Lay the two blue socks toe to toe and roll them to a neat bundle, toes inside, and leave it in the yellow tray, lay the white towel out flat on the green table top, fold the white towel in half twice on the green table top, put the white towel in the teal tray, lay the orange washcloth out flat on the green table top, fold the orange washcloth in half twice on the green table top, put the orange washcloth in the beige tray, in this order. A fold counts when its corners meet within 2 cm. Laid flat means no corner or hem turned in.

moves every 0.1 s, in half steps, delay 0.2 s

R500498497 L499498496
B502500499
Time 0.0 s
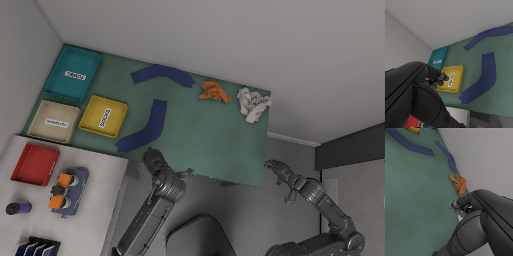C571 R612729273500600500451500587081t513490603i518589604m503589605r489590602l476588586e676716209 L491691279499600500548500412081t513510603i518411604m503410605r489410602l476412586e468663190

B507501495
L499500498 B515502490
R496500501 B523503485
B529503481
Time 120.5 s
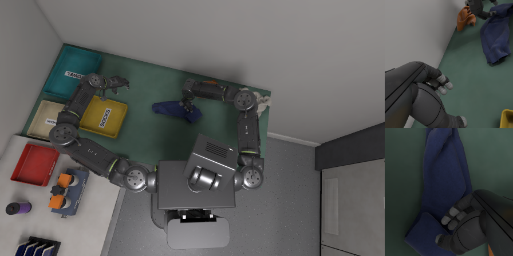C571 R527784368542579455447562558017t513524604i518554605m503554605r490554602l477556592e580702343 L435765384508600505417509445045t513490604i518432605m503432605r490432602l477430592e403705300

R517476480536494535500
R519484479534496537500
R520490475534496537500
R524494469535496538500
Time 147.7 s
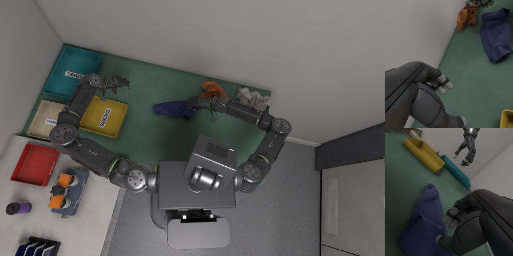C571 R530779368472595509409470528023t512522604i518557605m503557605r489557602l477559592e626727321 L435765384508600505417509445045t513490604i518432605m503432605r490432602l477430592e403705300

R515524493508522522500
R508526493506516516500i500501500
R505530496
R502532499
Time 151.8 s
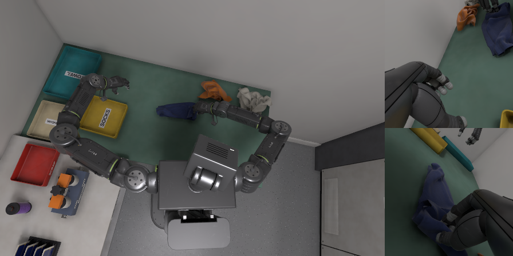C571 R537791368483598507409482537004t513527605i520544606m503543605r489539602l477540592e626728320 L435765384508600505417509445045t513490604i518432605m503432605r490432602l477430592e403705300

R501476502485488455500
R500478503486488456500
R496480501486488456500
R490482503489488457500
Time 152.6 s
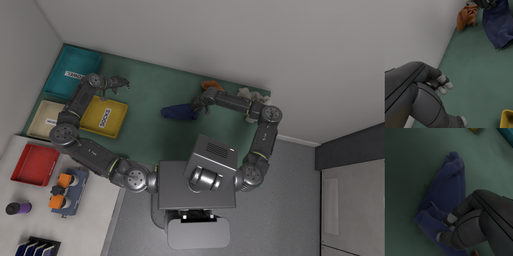C571 R537785368530595492408531523003t513528605i517545606m503543605r490539602l477540592e610718334 L435765384508600505417509445045t513490604i518432605m503432605r490432602l477430592e403705300

R456498507492490460500e381468534
R456502507494490463500e377466526
R456508507496490464500
R456514507497490466500
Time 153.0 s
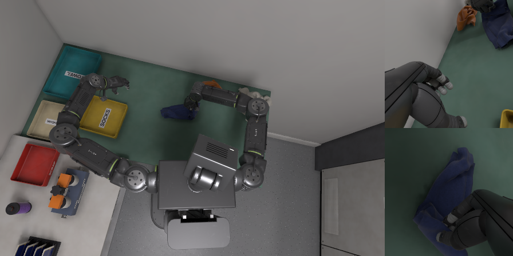C571 R531784369551585489416552516003t513528605i517544606m503543605r490539602l477540592e593714341 L435765384508600505417509445045t513490604i518432605m503432605r490432602l477430592e403705300

R456522504497490466500
R456526504498492467500
R460524503498492473500
R473516499
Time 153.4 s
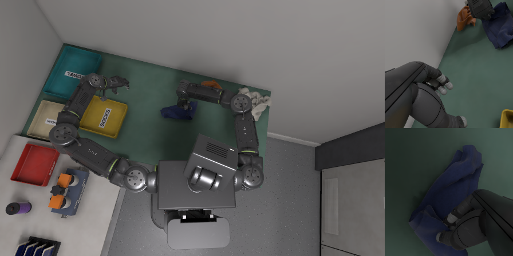C571 R525786371567573490427568510003t513528605i517544606m503543605r490539602l477540592e575712343 L435765384508600505417509445045t513490604i518432605m503432605r490432602l477430592e403705300

hold
hold
R502500499502500499500
R502500499
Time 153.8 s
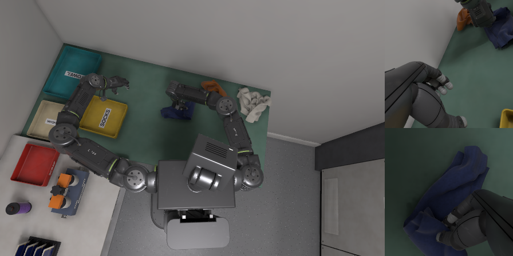C571 R520789371576565491436576506003t513528605i517544606m503543605r490539602l477540592e562716341 L435765384508600505417509445045t513490604i518432605m503432605r490432602l477430592e403705300

hold
hold
hold
hold
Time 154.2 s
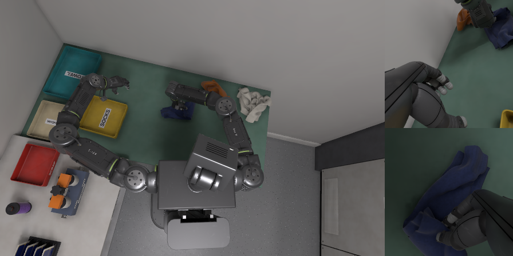C571 R520789372576564491436577507003t513528605i517544606m503543605r490539602l477540592e561716341 L435765384508600505417509445045t513490604i518432605m503432605r490432602l477430592e403705300

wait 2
R502498499500500503500t501518494i499490496m501496498r500501500l500501500
R502496499t500511496i500496498m500501499r499506501l499504500
R500494497500500506500t500501499i501506500m500508500r499512501l499511500
R499492498501500507500t500496499i501510499m500511500r500513500l499515501
R492486499502500514500t499495500i500509499m500510500r501508499l500511500
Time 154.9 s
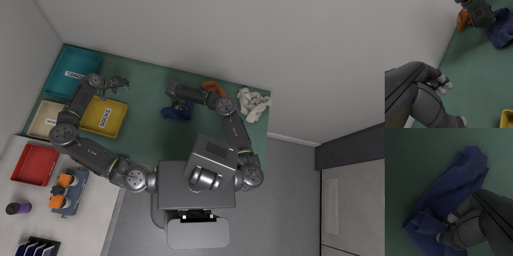C571 R519789372576565491435576507003t513528605i517545606m503544605r489540602l477541592e562716341 L435765384508600505417509445045t513490604i518432605m503432605r490432602l477430592e403705300

R484480500503500521500t499495500i500507499m500505500r501506499
R480476501504500529500t500498500i500502500l501503499
R480472501503500531500
R489468499504500536500
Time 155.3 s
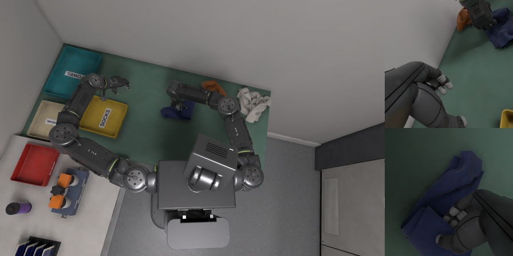C571 R518787372571570492431572507018t512524605i518555605m503555605r490553602l476554592e564715342 L435765384508600505417509445045t513490604i518432605m503432605r490432602l477430592e403705300

R500462497504500541500i500499500
R512460495505500546500
R517460496505500549500
R522464495505500549500
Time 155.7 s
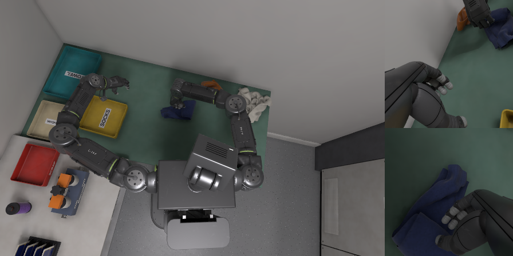C571 R515783372557582494418557509019t513524604i518555605m503555605r490555602l477556592e573713343 L435765384508600505417509445045t513490604i518432605m503432605r490432602l477430592e403705300

R522472495505500549500
R525480495503502550500
R529488496503502550500
R534496497505500551500
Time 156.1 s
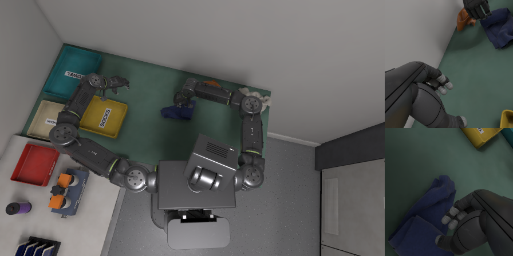C571 R516778372533594497406533510019t513523604i518555605m503555605r490555602l477556592e590714342 L435765384508600505417509445045t513490604i518432605m503432605r490432602l477430592e403705300

R539498496505500551500
R543498495505500551500
R547498494506500553500
R550500491506500553500
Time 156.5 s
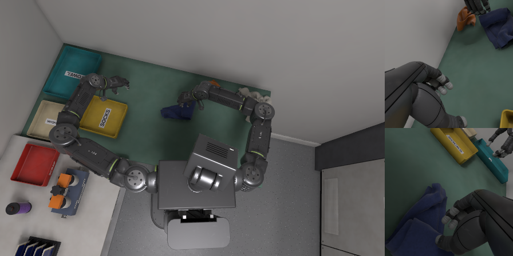C571 R520777372506600499401506510019t513523604i518555605m503555605r490555602l477556592e605720336 L435765384508600505417509445045t513490604i518432605m503432605r490432602l477430592e403705300

R552502493506502550500
R540504495504502536500e547538454
hold
hold
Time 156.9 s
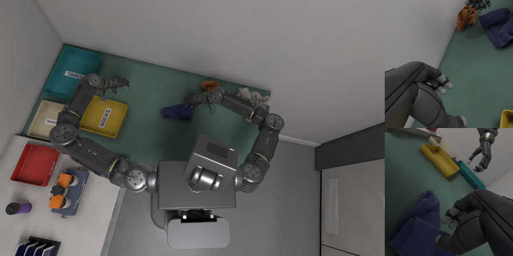C571 R526777371478597502403478510019t513523604i518555605m503555605r490555602l477556592e618728326 L435765384508600505417509445045t513490604i518432605m503432605r490432602l477430592e403705300

hold
hold
hold
R509504498501504504500t500497500i500503500m500503500r500504500l500504500
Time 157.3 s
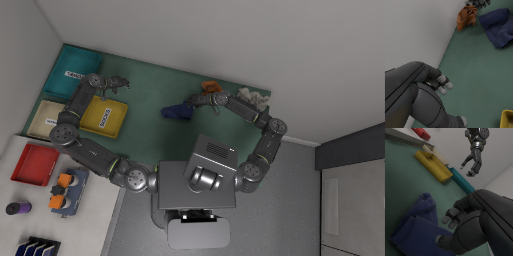C571 R528777371469595504405469510019t513523604i518555605m503555605r490555602l477556592e622731323 L435765384508600505417509445045t513490604i518432605m503432605r490432602l477430592e403705300

R517512498501510510500t500492500i500509500m500509500r500509500l500509500
R520518499502516511500t500490500i500511500m500510500r500510500l500510500
R521522497502518514500i500508500l500507500
R519524497502518514500
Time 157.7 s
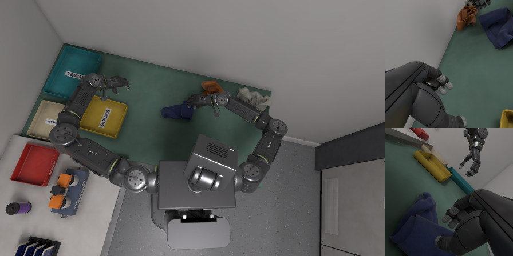C571 R529778371468595505406467512025t513521604i518558605m503558605r490559602l477560592e623731322 L435765384508600505417509445045t513490604i518432605m503432605r490432602l477430592e403705300

R514528498502516514500
R510530499502512509500
R504534499
R502536499
